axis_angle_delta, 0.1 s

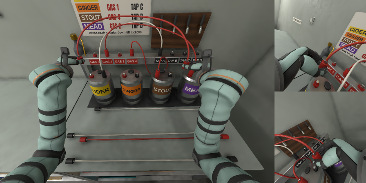R 587 -223 312, 83 46 -31, 46 -88 -9, 18, tips 13 24 104, 19 53 105, 4 55 105. L 633 242 317, 87 -37 -32, -40 -91 -4, 17, tips 13 -23 104, 18 -53 105, 3 -52 106. Base. Head 0 32. Camera 214 -19 534, 71 1 -71, 0 -100 -1

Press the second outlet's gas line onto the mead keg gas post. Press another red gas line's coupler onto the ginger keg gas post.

right position: 0.2 2.8 0.0; rotation: 0.48 0.39 0.79 2.5; gripper: 0.2; thumb: 0.2 1.3 -0.4; index: -0.1 -1.0 -0.3; middle: 0.0 -0.3 -0.1
left position: 1.6 0.2 0.3; rotation: -0.50 -0.87 0.03 0.9; gripper: 0.3; thumb: 0.1 -1.4 -0.4; index: 0.0 0.8 -0.3; middle: 0.0 0.6 -0.2
base: 0.0 0.0 0.0
head: -0.1 0.0
